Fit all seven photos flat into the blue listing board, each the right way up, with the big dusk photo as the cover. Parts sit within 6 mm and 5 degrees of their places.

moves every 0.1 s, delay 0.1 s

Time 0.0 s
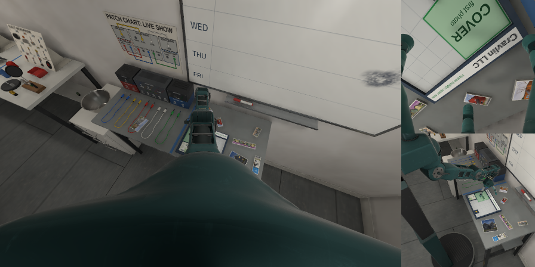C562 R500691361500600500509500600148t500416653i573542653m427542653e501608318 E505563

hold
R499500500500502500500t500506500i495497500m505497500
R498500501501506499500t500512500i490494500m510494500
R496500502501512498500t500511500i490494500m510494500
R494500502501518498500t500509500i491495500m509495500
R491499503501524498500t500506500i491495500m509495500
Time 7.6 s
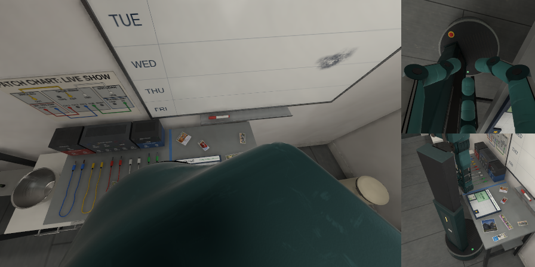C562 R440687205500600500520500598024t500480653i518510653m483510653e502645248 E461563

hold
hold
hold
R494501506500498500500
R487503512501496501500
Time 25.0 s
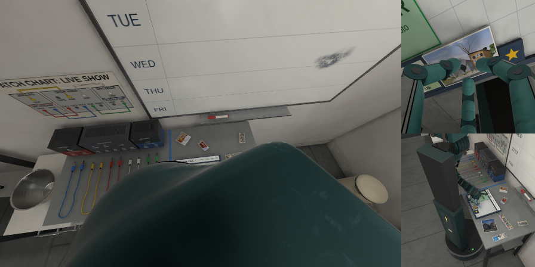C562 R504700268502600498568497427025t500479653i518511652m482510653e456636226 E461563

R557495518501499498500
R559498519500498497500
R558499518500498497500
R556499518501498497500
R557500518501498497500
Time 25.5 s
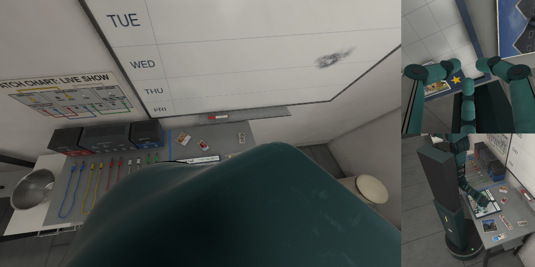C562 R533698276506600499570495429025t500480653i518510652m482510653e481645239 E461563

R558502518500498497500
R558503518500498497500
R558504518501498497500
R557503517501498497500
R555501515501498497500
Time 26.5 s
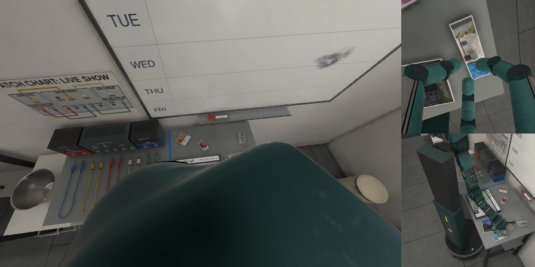C562 R587700293513599501574491433025t500480653i518510652m482510653e531634258 E461563

hold
hold
R500505499
R501511499500500499500
R502514499
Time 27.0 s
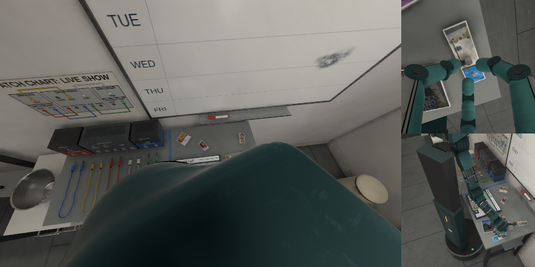C562 R590702294514599501574491433025t500480653i518510652m482510653e534633259 E461563

R503513500
R502512500
R501510500t500503500i498499500m503498500
R500506500t500505500i496498500m505497500
R501502500t500505500i496498500
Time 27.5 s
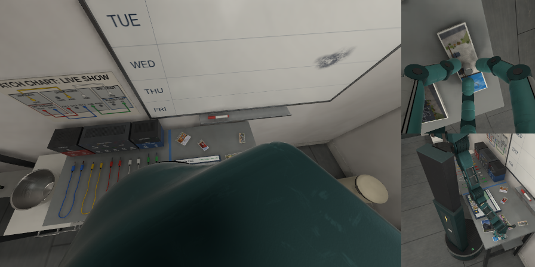C562 R591709294514599501574490433024t500480653i518510652m482510653e536631260 E461563

R500501500t500505500i496497500m505497500
R500501500t500505500i496497500m505497500
R500501499t500505500i496497500m505497500
R500501499t500501500i495497500m501499499
Ri498499500
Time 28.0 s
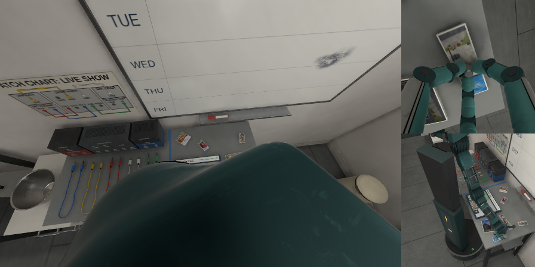C562 R591710294514599501574490433010t500488653i512507653m489507654e537631260 E461563

Rt500513493i485491490m517490489
Rt500525485i471484477m531482476
Rt500529481i467481471m535480470
R499499499t500523485i473484478m530483477
R498493499500499500500t500523486
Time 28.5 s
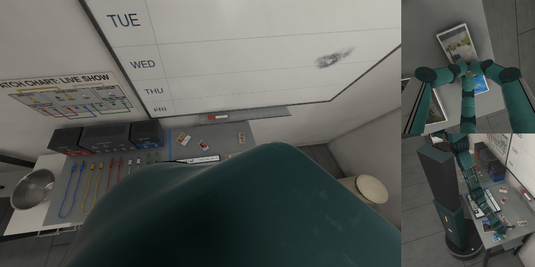C562 R591710293514599501574490433005t500490652i510506652m490506652e536631260 E461563

R498484500500497500500
R496478500499491499500
R493475499498484497500
R492475499498479491500t500524484i471484476m531482475
R492477500499475484500t500527482i468482472m534480471
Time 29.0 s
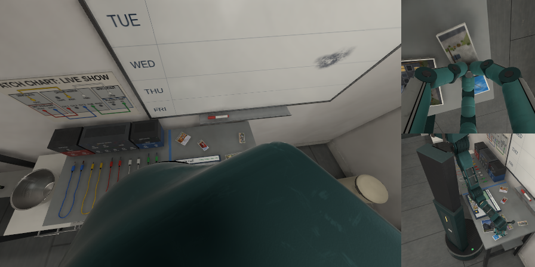C562 R589700293518598503583486447005t500490652i510506652m490506652e533633259 E461563

R492482500500473480500t500529479i465480468m537479466
R493485500499473479500t500531478i464480466m538478464
R494488499497472480500
R494490498495471482500t500530478
R493493498493470484500
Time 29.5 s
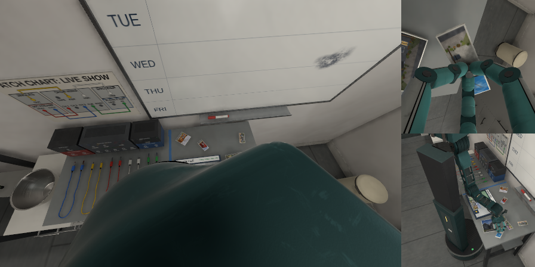C562 R586691293547587517588454493005t500491652i510506652m490506652e517641255 E461563

R492495497491470486500
R491496497489469488500
R491497496488469491500
R490499495487469493500
R490500495485469495500
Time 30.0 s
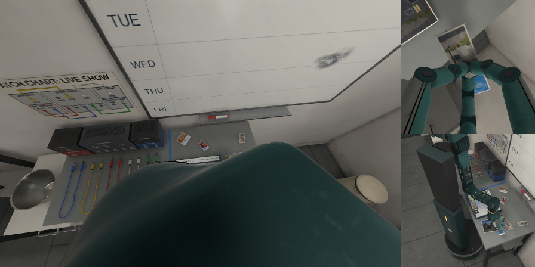C562 R582688292551580531564440548005t500491651i510506652m490506652e507644252 E461563

R490502495484469497500
R489503496484469499500
R487504496483469501500
R486505495482470503500
R485506494482471505500i464480465
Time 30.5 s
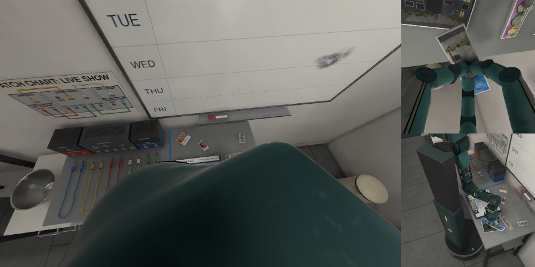C562 R575690289534589531521460589005t500491651i510506652m490506652e504644252 E461563

R485507494482471507500
R483508494482472509500
R479508494482472510500
R472508492483472510500
R464507489485472509500
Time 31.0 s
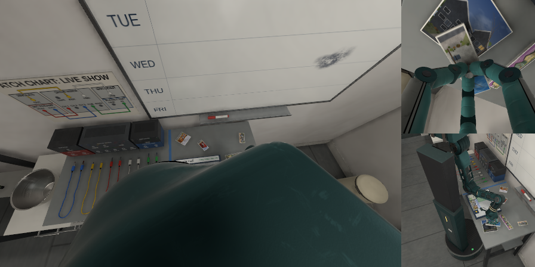C562 R564694285508599511473492596005t500491651i510506652m490506652e504644254 E461563

R452504486491476507500
R443501483498481505500
R444503484501485505500
R452507487500486505500i463480465
R466511492500486504500
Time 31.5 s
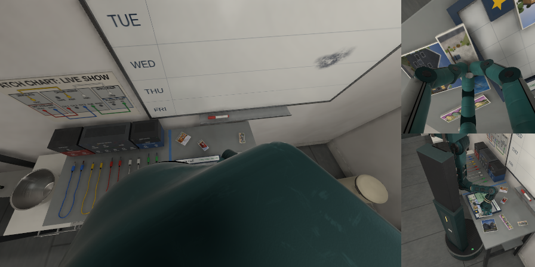C562 R538696277495600501439496579005t500491651i510506652m490506652e490646242 E461563

R480514496501486503500
R491514499501491502500t500529479i463480464
R496511499i463480464
R498506499i463480464
Ri463480464
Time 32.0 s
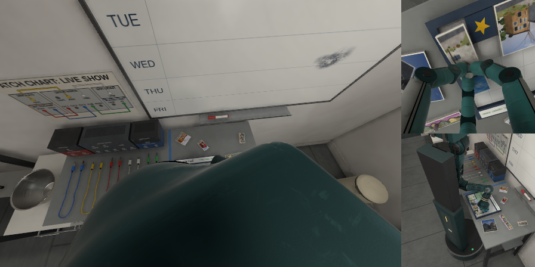C562 R529703275491600500427494568005t500491651i510506652m490506652e484645233 E461563

Ri463480464
Ri463480464
R501501500i463480464
R501503499502503499500i463480464
R501505499503506499500i463480464
R501504499i463481464
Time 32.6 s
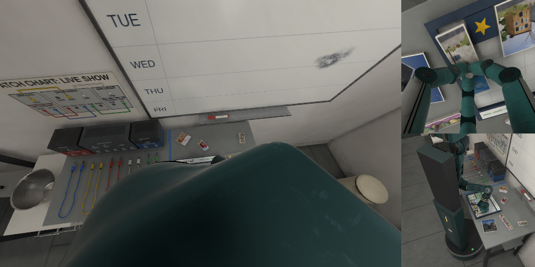C562 R529704275492600501429493570005t500491651i510506652m490506652e483644232 E461563

R501501500501502500500t499529480i463481464
Ri463481464
R500500500i463481464
Rt499529480i463481464
R501502500500499502500t499529480i463481464
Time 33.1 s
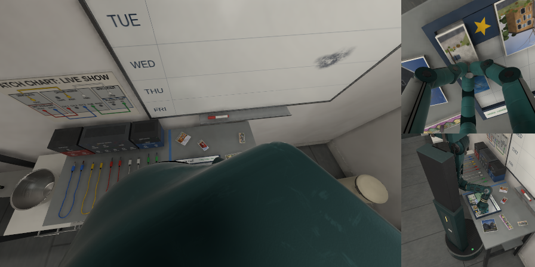C562 R529705275492600504432492573005t500491651i510506651m490506652e483644232 E461563

R502503500500499505500t499529480i463481464
R502503500499500506500t499529480i462481464
R502503500499500505500t499529480i462481464
Rt499529480i462481464
Rt499529480i462481464
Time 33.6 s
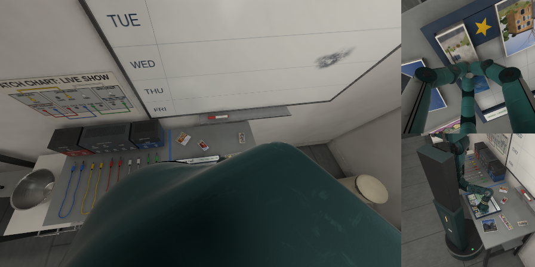C562 R530706275484599503432487572005t500491651i510506652m490506652e484645235 E461563

R501500499t499529480i462481464
Rt499529480i462481464
R501502500500501497500t499529480i462481464m538479465
R499504501500500494500t499529480i462481464
R499504500501500494500t499528480i462481464m538479465
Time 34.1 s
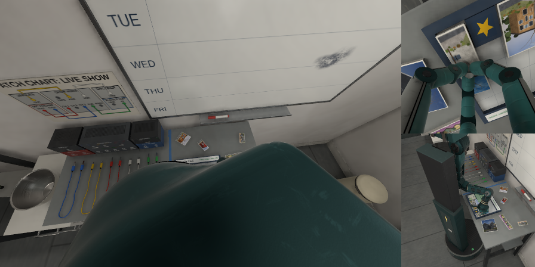C562 R531707275487599503432489573005t500491651i510506652m490506652e484645235 E461563

R500503499501500495500t499528480i462481464m538479465
R501503498t499528480i462481464m538479465
R501503498t499528480i462481464m538479465
Rt499528480i462481464m538479465
R501501499t499528480i462481463
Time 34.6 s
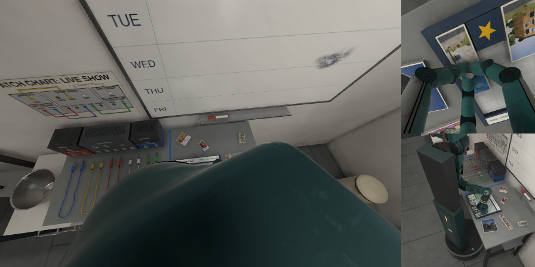C562 R530708274493600503431492572004t500491651i510506651m490506652e483644232 E461563

Rt499528480i462481463
Rt499528480i462481463
R500500500t499528480i462481463
Rt499528480i462481463
Rt499528480i462482463
Rt499528480i462482463
R500500500t499528480i462482463m538479464
Rt499528480i462482463m538479464
Rt499528480i462482463m539479464
Rt499528480i462482463m539479464
Rt499527482i463481466m537480467
R501500499t500514492i479491486m520489487
R501500498t500499500i499500500m501500500
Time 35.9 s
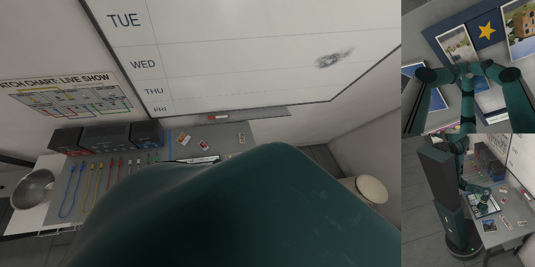C562 R530708274493600503431493572005t500491651i510506651m490506652e483644232 E461563

R501500498i501500500m499500500
Rt500498500i501500500m499501500
Rt500498499i501500499m499500499
R501501499t500497500i502501499m498501499
Rt500493500i506503499m495503499
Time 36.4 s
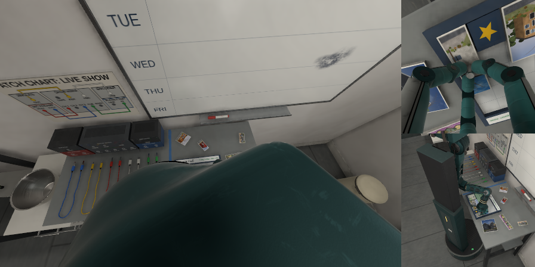C562 R530708274493600503431493572011t500488651i513507652m487507653e482644232 E461563

Rt500493501i507504500m494503499
Rt500494501i504502501
Rt500495501m498501500
R500494500m500500501
R501484501t500496502
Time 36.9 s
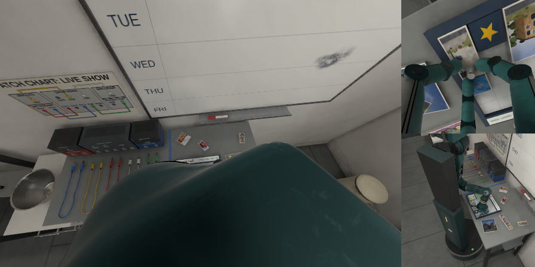C562 R531708274493600503431493572024t500481652i518511652m481511652e483644232 E461563

R507479501501505498500t500499501
R515480502502512497500t500501500
R524485504504520496500
R531493507506527494500
R535499507507530494500
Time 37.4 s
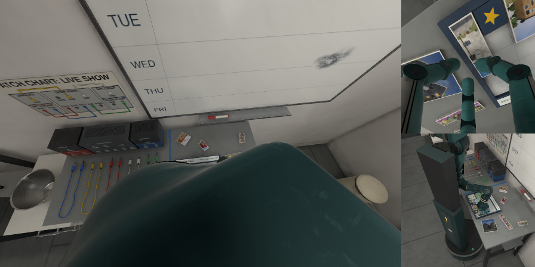C562 R537699275498600508444492583025t500479653i518510652m482510653e484645236 E461563

R535500506508530495500
R532502505508526496500
R527504506507521497500
R521505505505515498500
R514506503503509498500
